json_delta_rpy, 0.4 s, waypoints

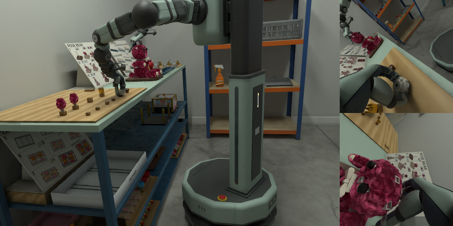R 686 5 970, 24 -4 -97, 18 98 1, 60, tips 12 -10 103, 13 88 104, 5 36 63, -8 34 55. L 290 455 809, 0 0 -100, -51 86 0, 35, tips 13 -15 104, 20 -63 105, 5 -62 105, -8 -34 52. Base. Camera -654 1120 1026, 66 -69 -28, -73 -68 -7

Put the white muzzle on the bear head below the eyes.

{"right": {"position": {"x": 0.1, "y": 0.1, "z": -0.1}, "rotation": {"roll": 0.1, "pitch": 0.0, "yaw": 0.0}, "thumb": {"thumb_x": -0.1, "thumb_y": -0.2, "thumb_z": 0.2}, "index": {"index_x": -0.1, "index_y": 0.6, "index_z": -0.2}, "middle": {"middle_x": 0.0, "middle_y": -0.1, "middle_z": 0.0}, "ring": {"ring_x": 0.0, "ring_y": 0.1, "ring_z": -0.6}}, "left": {"position": {"x": -1.1, "y": 0.4, "z": 3.1}, "grip": 0.24, "thumb": {"thumb_x": 1.9, "thumb_y": -20.3, "thumb_z": -4.8}, "index": {"index_x": -1.2, "index_y": 12.3, "index_z": -2.0}, "middle": {"middle_x": 0.1, "middle_y": 11.2, "middle_z": -2.6}, "ring": {"ring_x": 0.0, "ring_y": 0.0, "ring_z": -3.5}}}
